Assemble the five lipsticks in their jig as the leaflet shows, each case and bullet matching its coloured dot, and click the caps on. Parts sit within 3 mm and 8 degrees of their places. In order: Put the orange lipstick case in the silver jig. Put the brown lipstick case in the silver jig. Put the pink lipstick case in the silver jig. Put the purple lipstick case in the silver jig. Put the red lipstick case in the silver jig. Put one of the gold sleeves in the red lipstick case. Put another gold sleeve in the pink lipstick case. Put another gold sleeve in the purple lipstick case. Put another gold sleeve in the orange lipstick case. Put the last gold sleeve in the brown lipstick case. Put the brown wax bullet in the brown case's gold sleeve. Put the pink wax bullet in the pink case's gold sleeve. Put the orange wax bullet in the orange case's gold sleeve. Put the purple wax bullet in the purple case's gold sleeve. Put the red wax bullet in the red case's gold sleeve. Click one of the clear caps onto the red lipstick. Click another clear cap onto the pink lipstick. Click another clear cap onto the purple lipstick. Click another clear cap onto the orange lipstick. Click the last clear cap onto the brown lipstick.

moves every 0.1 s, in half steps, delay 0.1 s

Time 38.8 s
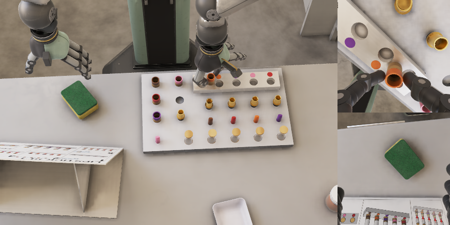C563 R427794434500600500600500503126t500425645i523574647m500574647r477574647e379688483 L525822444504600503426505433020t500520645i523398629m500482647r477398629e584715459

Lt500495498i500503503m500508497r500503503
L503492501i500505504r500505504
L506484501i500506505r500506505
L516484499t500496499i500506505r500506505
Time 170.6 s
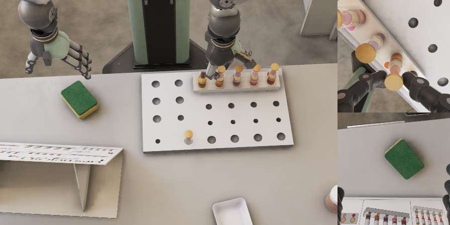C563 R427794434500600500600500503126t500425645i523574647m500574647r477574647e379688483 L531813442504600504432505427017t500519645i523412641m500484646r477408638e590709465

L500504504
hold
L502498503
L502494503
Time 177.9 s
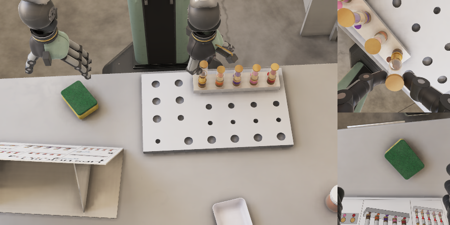C563 R427794434500600500600500502126t500425645i523574647m500574647r477574647e379688483 L520806442504600504432506427017t500520644i523415642m500485646r477409638e581704463

L499510503
L501508502
L503508501
L501510502
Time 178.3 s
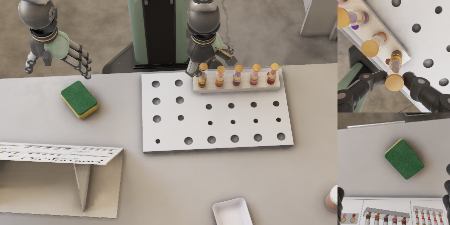C563 R427794434500600500600500503126t500425645i523574647m500574647r477574647e379688483 L520809442504600504432505427017t500520644i523415642m500485646r477409638e581706462

L501512502
L502514503
L502514503
L500512504
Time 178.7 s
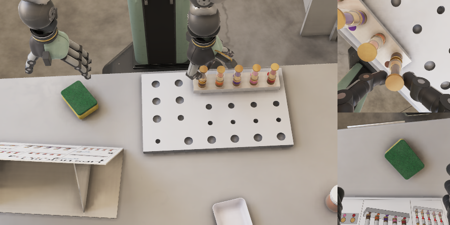C563 R427794434500600500600500502126t500425645i523574647m500574647r477574647e379688483 L520812442504600504432505427017t500520644i523415642m500485646r477409638e580708461

L499508503
L501506502
L502506503
L502506503
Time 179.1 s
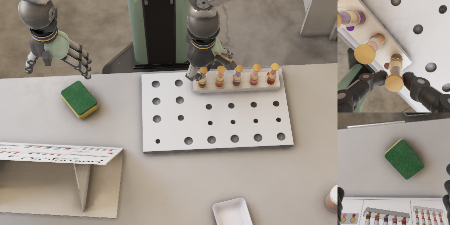C563 R427794434500600500600500502126t500425645i523574647m500574647r477574647e379688483 L519813442504600504432505427017t500519644i523415642m500485646r477409638e580709460

hold
L502498503
L502494503
L501492502e497490502
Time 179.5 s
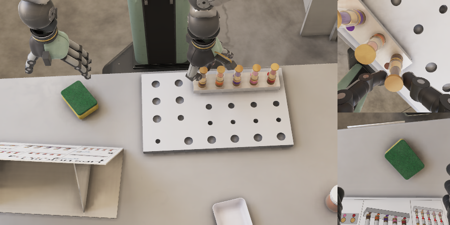C563 R427794434500600500600500503126t500425645i523574647m500574647r477574647e379688483 L520813442504600504432505427017t500519644i523415642m500484646r477409638e580709460

L501490502
hold
hold
hold
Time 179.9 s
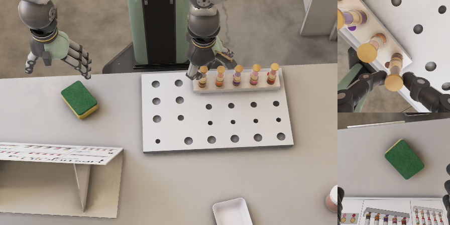C563 R427794434500600500600500503126t500425645i523574647m500574647r477574647e379688483 L520812442504600504432505427017t500519644i523415642m500484646r477409638e580707461

L501502502t500497500m500506498
L501506502t500499500m500502500
Lt500501500m500499500
hold
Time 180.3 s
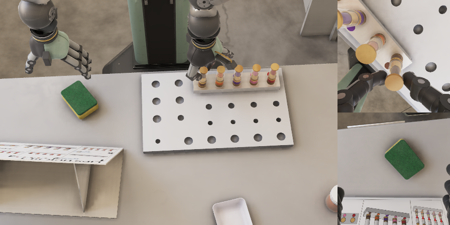C563 R427794434500600500600500502126t500425645i523574647m500574647r477574647e379688483 L520813442504600504432505427019t500520645i523415642m500484647r477409638e580708460

L501490502m500499500
L501480502t500501500m500499500
L504466502t500503500m500497500
L510452501t500507500i500494496m500492500r500496497
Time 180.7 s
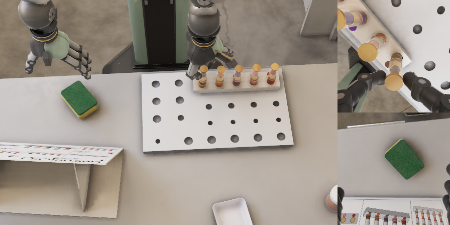C563 R427794434500600500600500503126t500425645i523574647m500574647r477574647e379688483 L520809442504600504432505427022t500521645i523415642m500482647r477409638e581705462

L528442492t500511500i500488492m500489500r500493494
L546440483i500488492m500489500r500493494
L567438475i500488491m500493500r500492494
L578442470i500492494r500494495e539478544
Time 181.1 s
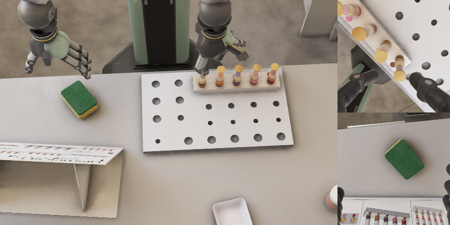C563 R426794434500600500600500503126t500425645i523574647m500574647r477574647e379688483 L529796438503600504432505427042t500531645i523403634m500471647r477402633e588700469

L580450469e526470545
L575456472i500497497r500498498e517466542
L563464477e512478530
L550474482i500498498e509490518
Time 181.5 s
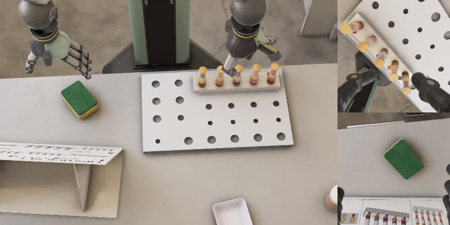C563 R427794434500600500600500502126t500425645i523574647m500574647r477574647e379688483 L545787431503600504432505427045t500532645i523400632m500470647r477398630e594694479

L536484487i500496496
L524488490i500496496
L512492497
Li500496496
